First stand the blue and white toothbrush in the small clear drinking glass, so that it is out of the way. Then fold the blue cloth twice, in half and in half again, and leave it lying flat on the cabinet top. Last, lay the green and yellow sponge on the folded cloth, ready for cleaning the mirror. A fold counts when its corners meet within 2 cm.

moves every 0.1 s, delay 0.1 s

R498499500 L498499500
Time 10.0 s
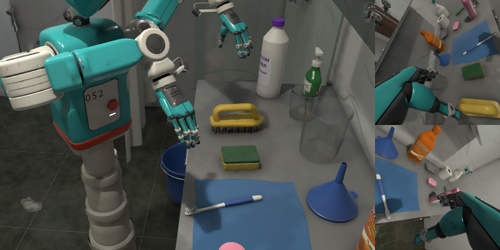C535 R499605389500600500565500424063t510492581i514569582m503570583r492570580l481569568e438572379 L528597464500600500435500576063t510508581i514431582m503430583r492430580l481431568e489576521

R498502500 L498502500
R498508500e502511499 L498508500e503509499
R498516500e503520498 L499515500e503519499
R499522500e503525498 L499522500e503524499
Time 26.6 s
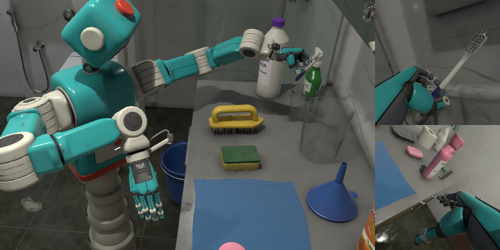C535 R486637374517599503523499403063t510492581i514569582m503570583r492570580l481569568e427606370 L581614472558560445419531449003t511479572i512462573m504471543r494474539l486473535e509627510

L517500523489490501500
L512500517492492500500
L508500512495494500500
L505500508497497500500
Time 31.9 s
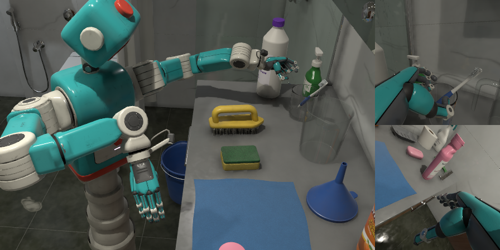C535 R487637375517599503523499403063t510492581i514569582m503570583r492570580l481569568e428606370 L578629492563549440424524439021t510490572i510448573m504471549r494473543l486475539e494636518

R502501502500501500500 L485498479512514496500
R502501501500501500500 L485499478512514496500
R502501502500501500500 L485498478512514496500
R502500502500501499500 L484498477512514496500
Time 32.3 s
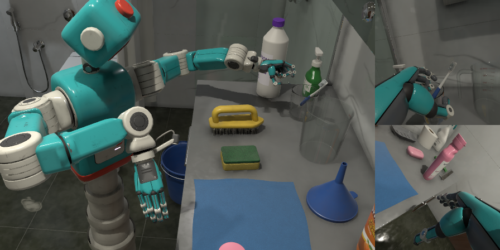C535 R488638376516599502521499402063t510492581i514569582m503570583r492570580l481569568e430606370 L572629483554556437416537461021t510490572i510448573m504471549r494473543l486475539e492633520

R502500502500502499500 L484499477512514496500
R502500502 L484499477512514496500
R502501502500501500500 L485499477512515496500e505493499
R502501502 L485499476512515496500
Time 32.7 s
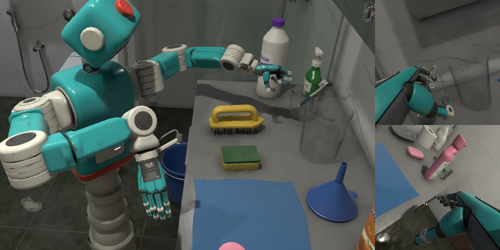C535 R490638376517599502519499402063t510492581i514569582m503570583r492570580l481569568e432606371 L566629473544565438413547487021t510490572i510448573m504471549r494473543l486475539e491629521

R502501503500501500500 L487500475512514496500
R502502503 L489502474513514496500
R502502503500501500500 L490502474513514496500
R502502503500501500500 L490503474512514496500
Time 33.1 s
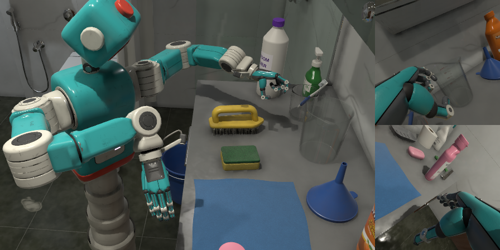C535 R491639377517599502518499402063t510492581i514569582m503570583r492570580l481569568e434606372 L561630462535574443416552514021t510490572i510448573m504471549r494473543l486475539e494626520

R502502504500501500500 L490503474512514496500
R503502504500501499500 L491503473512514496500
R504503504500502499500 L493504471512514496500
R505504504500502500500 L494505470512514496500
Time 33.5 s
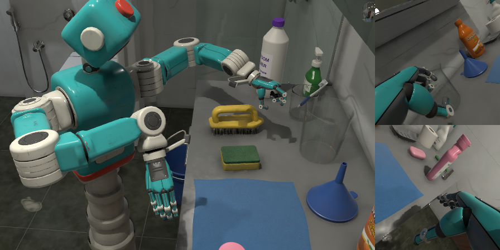C535 R493640379517598502516499401063t510492581i514569582m503570583r492570580l481569568e436607372 L558632451529582450424551540021t510490572i510448573m504471549r494473543l486475539e500623518

R506504504500502500500 L494507467512514496500
R506505504500503500500 L494508466512514496500
R506505505500503500500 L495509464512514496500
R506505505500503499500 L497509463512514496500
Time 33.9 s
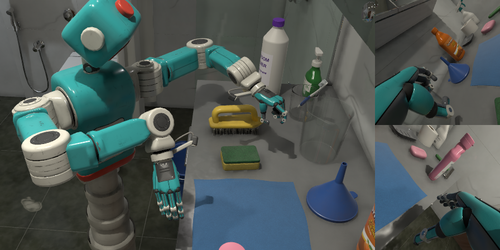C535 R497642380517599501512499401063t510492581i514569582m503570583r492570580l481569568e440608374 L556635437524589460438546564021t510490572i510448573m504471549r494473543l486475539e510620510

R506506505500503499500 L498509463512514496500
R507507505500503499500 L499509464512514496500
R507507506500503500500 L499511464512514496500
R508507507500503500500 L500514464512514496500
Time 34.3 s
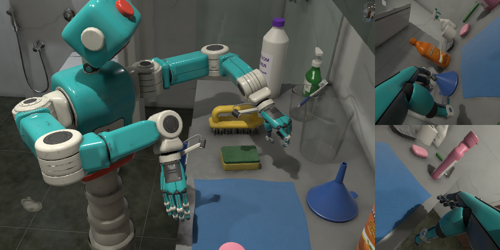C535 R500645383518598500508499400063t510492581i514569582m503570583r492570580l481569568e444609376 L556640421522593472455535582021t510490572i510448573m504471549r494473543l486475539e520619498

R508507507500503500500 L501515463512514496500
R508508506500503499500 L502514462512514496500e512497454
R507508506500503499500 L502513462512514495500
R507508506501503500500 L502512461512514495500
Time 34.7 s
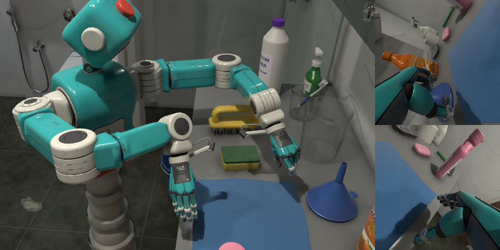C535 R504649385518598499503499400063t510492581i514569582m503570583r492570580l481569568e449611379 L558646405523596485475521595021t510490572i510448573m504471549r494473543l486475539e526619480

R507508506501503500500 L502513463512513496500
R507507505500503500500 L502513466511512496500
R504505504 L501510474508509497500
R502503503500502499500 L499506483505507498500
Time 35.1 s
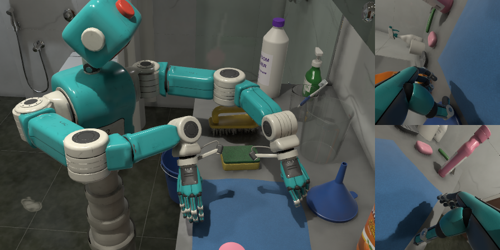C535 R508652387518598499499499400063t510492581i514569582m503570583r492570580l481569568e454613383 L560652390526596496494505600021t510490572i510448573m504471549r494473543l486475539e526619459

R501502502 L498503490504505498500
R500501502 L498502493503503499500
R499501501
hold
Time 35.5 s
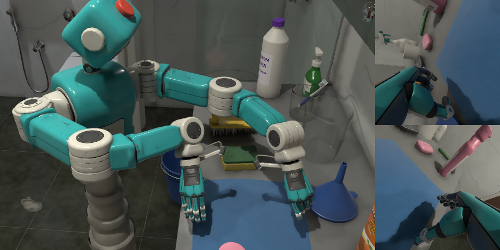C535 R509653388518598499498499400063t510492581i514569582m503570583r492570580l481569568e455614384 L560654385527596500501500600021t510490572i510448573m504471549r494473543l486475539e523620448

L497499502
hold
L496499502500500499500
hold
R497499500
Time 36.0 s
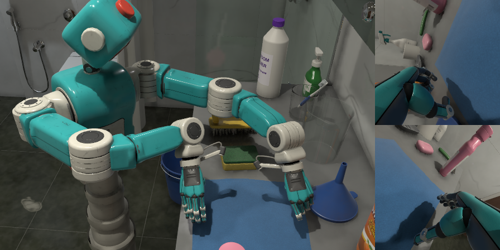C535 R509653388518598499498499400063t510492581i514569582m503570583r492570580l481569568e455614384 L560654385528596500501500600021t510490572i510448573m504471549r494473543l486475539e523620448

R496498501
hold
R498499500
hold
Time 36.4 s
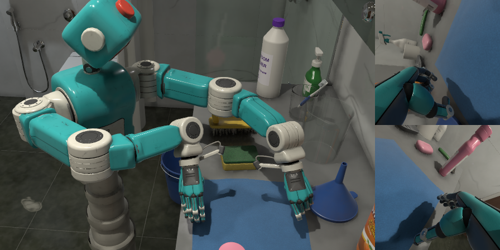C535 R509653388519598499498499400063t510492581i514569582m503570583r492570580l481569568e455614384 L560654385528596500501500600021t510490572i510448573m504471549r494473543l486475539e523620448

hold
Li500499501
Lt500502504i499496505
Lt500508509i499490509
Lt500514509i500487508
Lt500514505i501490504
Li501493500
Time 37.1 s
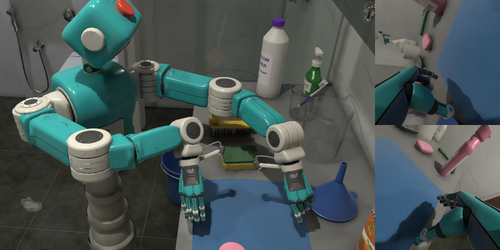C535 R509653388518598499498499400063t510492581i514569582m503570583r492570580l481569568e455614384 L560654385528596500501500600035t511498581i509437582m504471549r494473543l486475539e523620448

Lt499504499
hold
hold
Lt500501500
Ri499500500m500492501r500496501l500499500
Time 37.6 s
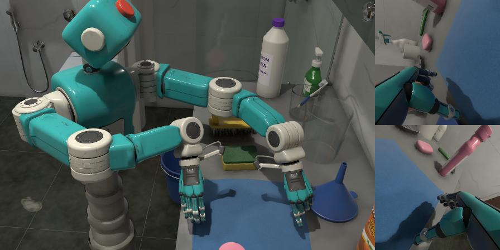C535 R509653388518598499498499400063t510492581i514569582m503570583r492570580l481569568e455614384 L560654385528596500501500600047t510508581i510432582m504471549r494473543l486475539e523620448

Ri497500500m500472492r500478499l501488504
Ri497500500m501462476r501460483l503468500
Ri497500500m501471470r501464468l505460483
Rm501487477r502481466l503472470
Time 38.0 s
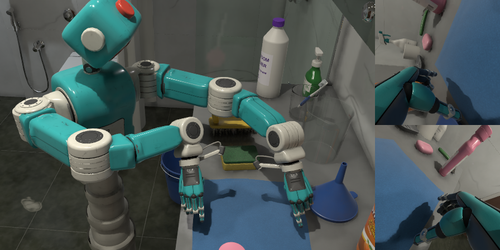C535 R509653388518598499498499400050t510492581i511569582m503536568r492537572l483545571e455614384 L560654385528596500501500600047t510508581i510431582m504471549r494473543l486475539e523620448

Rl502489475
Rm500499495l500499488
hold
R499504501t500513501i500490501l500500497 L497503502t500487501i500511501
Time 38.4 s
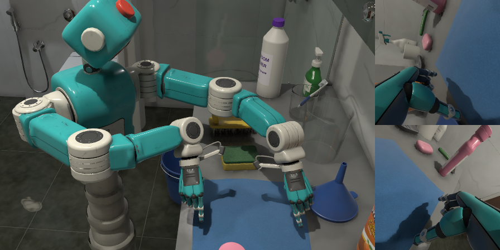C535 R509653388518598499498499400047t510492581i510569582m504529550r494527544l486525542e455614384 L560654385528596500501500600047t510508581i510431582m504471549r494473543l486475539e523620448

R501513501t500514501i500488501 L496510504t500485501i500512501
R502518502t500513500i500488500 L496514505t500487500i500511500
R501516502t500503500i500499500 L497514506t500495500i500502500
R499513501501501500500t500505500i500493500m501500499r500500499l500500499e503514502 L497512504t500496500i500505500m500500499
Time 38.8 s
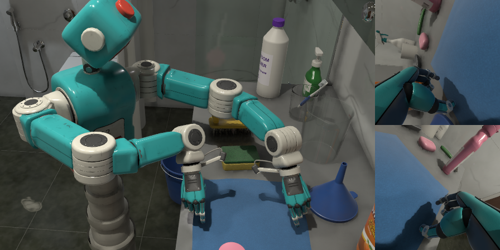C535 R510658388518598499498499400027t510506582i510557583m504529550r494527544l486525540e456616385 L560659386528596500501500600026t510494582i510444583m504471549r494473543l486475539e523622449

R498511501t500501500i500495500e500515500 L496510502t500501500i500503500m500501500
R498509501500500500500t500502500i500496500e502512502 L496507501t500498500
Rt500499500i500499500 Li500503500
Rt501506499i501493499 L497500501t501492499i501508499m500500499
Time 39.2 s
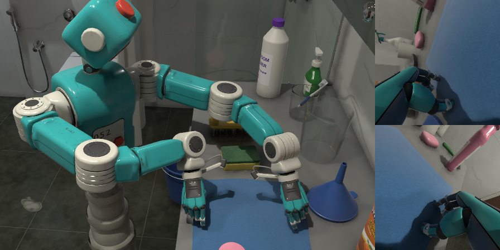C535 R510662389518598499497500400023t510508582i510552583m505529549r494527543l486525539e456621385 L560662387528596500501500600023t510492582i510447583m504472549r494473543l486475539e523624450

Rt500511499i501487498m500500498r500500498l501501499 Lt500498500i500502500
Rt501515497i502484496l501500498 Lt501492499i501508499
Rt500510498i501491498m500500498l501500498 Lt501491498i501509498m500500498r500500498l501500498
Rt500508498i501494499m500500498r500500498 Lt501487497i501514496
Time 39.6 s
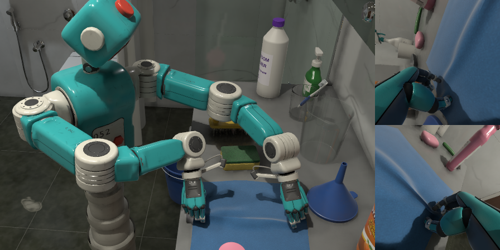C535 R510663389518598500497500400005t511519581i511538580m505529547r494527541l486526537e456622385 L560663387528596500501500600014t510486582i510453583m504472548r494473543l486475539e523624449

Rt499502500i499499501l500500498 Lt501489498i501511497m500500498
Rt500506499i500495499m500500498 Lt500491498i501508498m500500498r500500498l500500498
Rt500508498i501493498m500500498r499500498 Lt500493499i501506499m500500498
Rl500501499 Lt501494498i501506498m500500498r500500498
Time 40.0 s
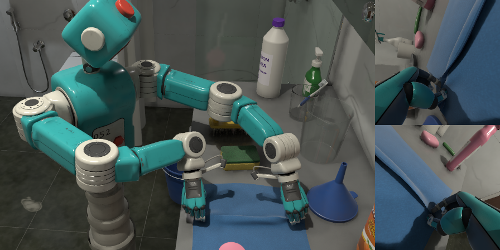C535 R510663389518598499497500400000t511523580i511536581m505529545r494527540l486526535e456622385 L560663387528596500501500600000t511475580i511464580m504472545r494473540l486474536e523624450

R498500500t500508498i501492497m500500498 Lt501493498i501507498m500500498r500500498l500499499
Rt501508498i501491497r500501499 Lm500500498
Rm500500498r500501499l500501499 Ll500499499
Rt501509497m500501499 Lt501491497i501508497r500499499
Rt501510497i501490496r500501499 Lm500499499
Ll500499499
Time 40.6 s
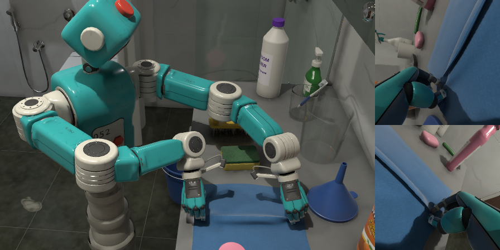C535 R510663389518598499497500400000t510524581i511535581m505530542r493528537l486527534e456621385 L560663387528596500501500600000t510475580i511465581m504471542r494473538l486473534e523624449

Li502509497r499499499
Rt502511496i502490495
Ri502489495 Lt501490496i501509496
Li499509496
hold
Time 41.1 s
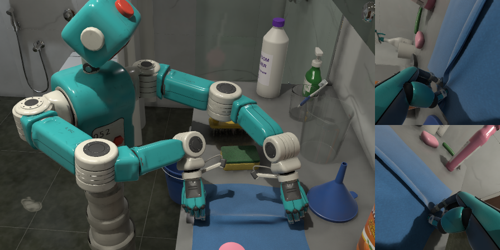C535 R510663389518598499497500400000t510524581i512535582m505530542r493529537l486527534e456621385 L560662387528596500501500600000t511475581i513466581m504471542r493472537l486472534e523624449

hold
Lt501489496
hold
R498497499 L498496501499500499500
R497489497499499499500 L499488500498500499500i502510496
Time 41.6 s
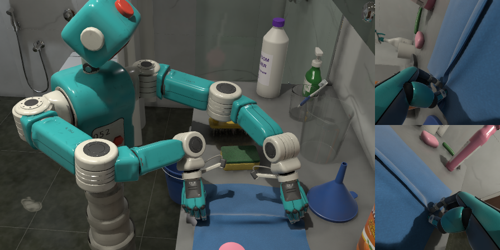C535 R510663389518598499497500400000t510524581i513534582m505530542r493529537l486527534e456621385 L560662387528596500501500600000t510475581i511465581m504471542r493472537l486472534e523624449

R497478491496497499500 L499478498495498500500
R498469483492494498500 L498469495491495501500t501489496
R500464478489492497500 L498465492489493501500t501488496
R501462477488492497500t501511496 L499464490488493500500
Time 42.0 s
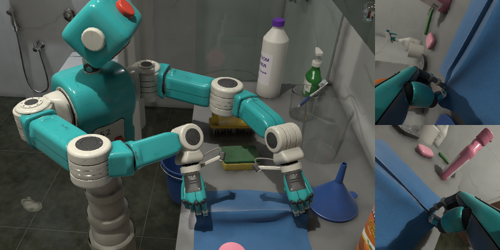C535 R510653383521598493503492400000t510525581i513534582m505530542r493529537l486527534e454617383 L561653385528596492496509599000t511475581i513466582m504471542r493472537l486472533e524621451

R502463476487492497500 L499464489487493500500i501511495
R503466475487491496500 L498464489487492501500t501488495e498486494
R502469477488491496500 L497466492487492501500
R499472483489492497500i500489495 L496470497488493501500
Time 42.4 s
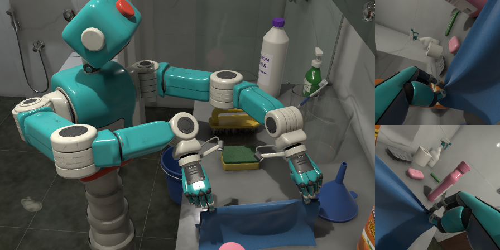C535 R512638372527594478515474405000t510525581i513534582m505530542r493529537l486527534e450608380 L561638379528593478485527595000t510475581i511465582m504471542r493472537l486472533e524616451

R497481497492495498500 L494480508492495501500
R494498517497497499500 L492497524
R491510531501499500500 L491510534501499500500
R489515536503500500500 L490516537503500500500
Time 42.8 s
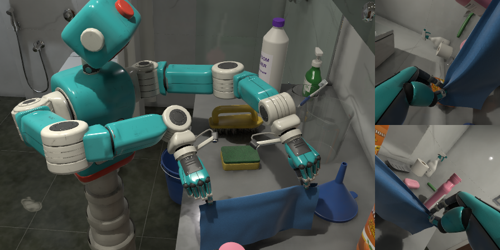C535 R511633374531591472521465409000t509525581i511534582m505530542r493529537l486527534e447605379 L559633384529591471479536591000t510475581i511465582m504471542r493472537l486472533e526614458

R489518535503500500500 L490518534503500501500
R490521531503500501500 L490520531
R492525528 L491523528502500500500
R494527525e514510510 L493526526502500500500
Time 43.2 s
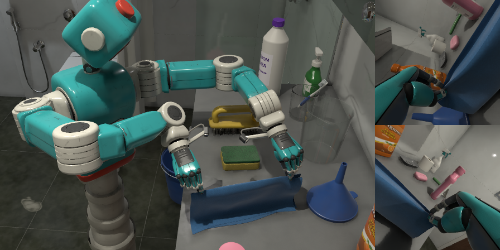C535 R507641388530592476521469407000t509525581i511534582m505530542r493529537l486527534e450607381 L556641398529592474478533592000t510475581i511465582m504471542r493472537l486472533e527617474

R494528524501500500500e513511510 L493527525
R494529523502500500500e513519509 L492528525501500501500
R494527522e510527507 L493526523502500500500
R495521518501500500500e509527508 L494522519
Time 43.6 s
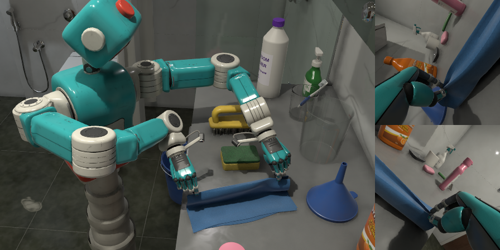C535 R506654398530593477521470407000t509525581i511534582m505530542r493529537l486527534e456613385 L554653409528593476478531593000t510475581i511465582m504471542r493472537l486472533e526621484

R496517515e507524508 L495518515
R496515513e504522506 L496515512
R496511509e502518504 L497511509
R497505504
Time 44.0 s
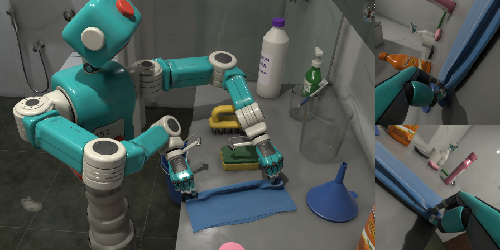C535 R504661404530593478521471407000t509525581i511534582m505530542r493529537l486527534e459624388 L553660415528593477478530593000t510475581i511465582m504471542r493472537l486472533e524622490

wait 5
L498500500
hold
hold
hold
Rt503510497i502490496 Lt502489496i502510496
Rt502502499i501498499m500499503r500499502l501499502 Lt501497499i501502499m500501502r500500501l501501502
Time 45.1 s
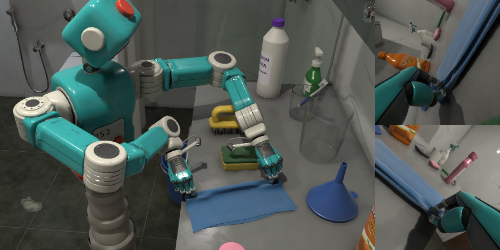C535 R504662405530593478521471407000t509525581i511534582m505530542r493529537l486527534e459626389 L553661416528593477478530593000t510475581i511465582m504471542r493472537l486472533e523623491

Rt501493501i498509501m499500504r500498503l500499502 Lt500507500i498491500m500501506r500501504l501502505
Rt500489501i497513501m499499505r500498505l500499504 Lt499511501i497487501m500500505r500502506l500501503
Rt500489501i497514500m500500505r500499504 Lt499512501i497487501m500500504l500500502
Ri498507500m500500501 Lt500507500i499493500m500500503l500500501
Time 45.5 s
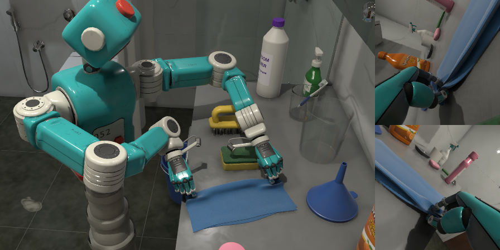C535 R504662405530593478521471407006t510520582i511541583m504529546r493527540l486526536e459626389 L553661416528593477478530593005t510480582i511458582m504472546r493473541l486474537e523623491

Rm500500501l500500502 Lm500500502l500501502
Rt499496500m500500501r500500501l500500501
R498495503t499496501 L498495502i500501500l500500501
R497485508t499495501m500500501e504489504 L499485507t500499500i500500501
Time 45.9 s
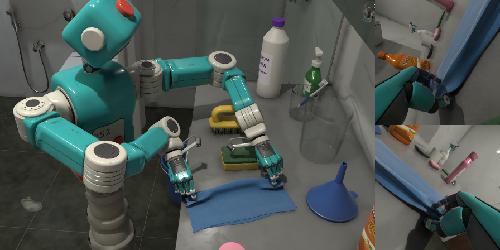C535 R504662405530593478521471407013t510516581i509548583m504529548r493526543l486526539e459626389 L553661416528593477478530593015t510486582i510452582m504471549r493474543l486475539e523623491

R495479508t500499500e504480504 L498480509500498501500i500500501
R492479502501500501500t500501500e499478498 L495483505499494503500t500501500i500499500
R488482493502501502500e493483491 L492488500498489504500t500503500i500497499
R483486484503501502500t500501500e485486483 L492492496498485505500t500504500
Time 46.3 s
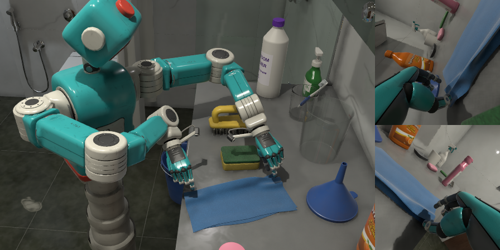C535 R503655407529593478521471407016t510513582i509548583m504529549r493526543l486526539e460619389 L552655418527593477474530592015t510486582i510451583m504471549r493474543l486474539e522621493

R481489480503500502500e481486480 L492494494498483505500
R480491479503500503500e479481482 L492495492497482506500i500499500
R481491480503500503500e478481484 L491496492497482506500
R481491480503500503500e476482485 L491496492497482506500
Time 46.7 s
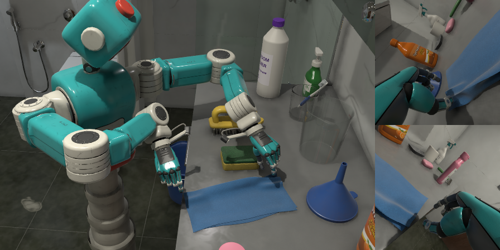C535 R496650399526595482522476405015t510513582i509548583m504529549r493526543l486526539e452612382 L549652416525595480451530582020t510490582i510449582m504471549r493474543l486474539e523621491

R481493479503500503500e474483486 L491496493497483506500
R481494478503501503500e473483488 L490496493497483506500
R481495477503501503500e472485490 L490497493498482506500
R482494477503500502500e471488491 L490498492498482506500
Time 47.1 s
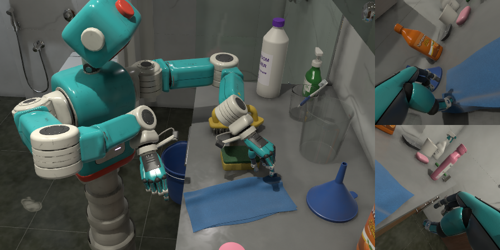C535 R488647390522597487522482404015t510513582i509548583m504529549r493526543l486526539e441605376 L546651413521596482429527565020t510490582i510448582m504471549r493474543l486474539e525621485

R482493477502499502500e470495490 L491498492497482506500
R481494477502499503500 L491499493497482506500
R480496476503498503500 L491500493498483506500
R480496476503497503500 L490500493498483506500e501498476
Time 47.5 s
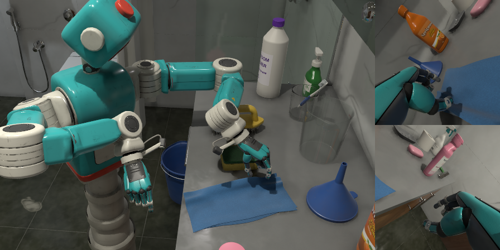C535 R481645380518598490524486404015t510513582i509548583m504529549r493526543l486526539e428601371 L543651409517597484412522543020t510490582i510448582m504471549r493474543l486474539e527621477

R479495477503497503500e467508494 L490500493497482506500e502497476
R479495478503497503500 L490500494497482506500
R479494478503497502500 L490501494498482506500
R479493478502498502500 L489501494498483506500
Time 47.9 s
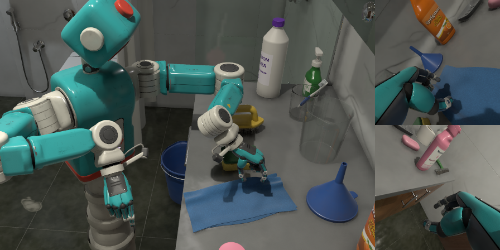C535 R473643370514599496528492404015t510513582i509548583m504529549r493526543l486526539e413604369 L539651406512598484403515518020t510490582i510448582m504471549r493474543l486474539e527621468

R479494478502498503500 L489501494497483506500
R480494477503497503500 L490502494497482506500
R482494479503497502500 L490502494498484506500
R485496483502498502500 L491502495498487505500
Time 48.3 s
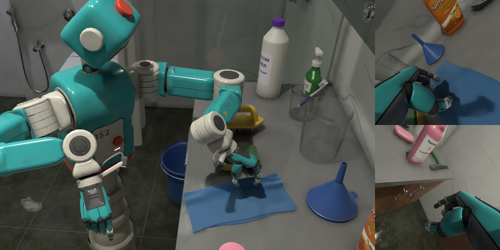C535 R464640360510599500532497405015t510513582i509548583m504529549r493526543l486526539e401607370 L535652403508598482401506492020t510490582i510448582m504471549r493474543l486474539e526621460

R488497489501499502500 L493501497498490503500
R492497493 L496501499499494502500e498497493
R495498497500499500500 L498500500499496501500e499495496
hold
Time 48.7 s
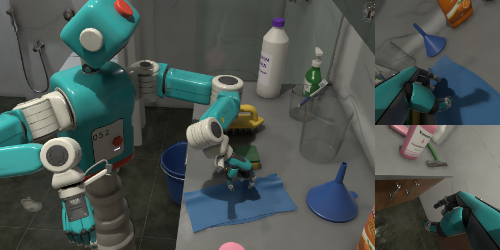C535 R459639354508600503534500406015t510513582i509548583m504529549r493526543l486526539e396608371 L532653401505598481403500476020t510490582i510448582m504471549r493474543l486474539e525622455

R499499501500500500500 L499499501500500500500
hold
hold
hold
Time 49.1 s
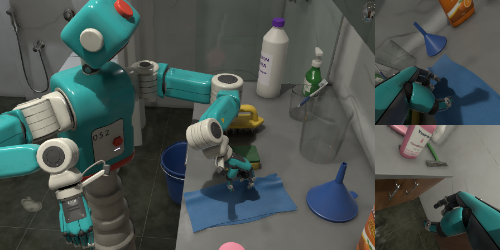C535 R458639354508600503535500406015t510513582i509548583m504529549r493526543l486526539e395609371 L532652401505598481403500475020t510490582i510448582m504471549r493474543l486474539e525621454

R500500502
R501500502 L501500502
R501500502 L501500503
hold
R500499502
